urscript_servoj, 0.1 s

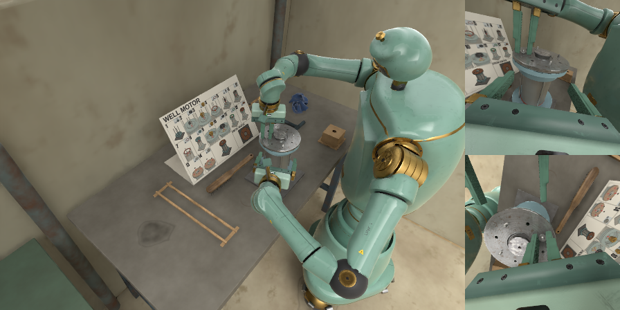R joints 102 3 -77 85 -135 130 -63, 460 43 236, 0 0 -100, 99 15 0, 15. L joints 36 58 -36 116 153 -61 122, 407 120 199, -3 -99 -14, -100 3 0, 108. Torso joints 279. Base. Camera 374 871 952, 18 -69 -70, -97 -24 -1
servoj([1.7850, 0.0578, -1.3426, 1.4915, -2.3643, 2.2651, -1.1005]) # right
rq_move(220) # right
servoj([0.6266, 1.0113, -0.6340, 2.0318, 2.6617, -1.0708, 2.1241]) # left
rq_move(4) # left
set_torso([0.279])
set_base([0.000, 0.000, 0.0000])

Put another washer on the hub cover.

servoj([1.7801, 0.0573, -1.3450, 1.4904, -2.3662, 2.2600, -1.0990]) # right
rq_move(226) # right
set_base([0.000, 0.000, 0.0002])
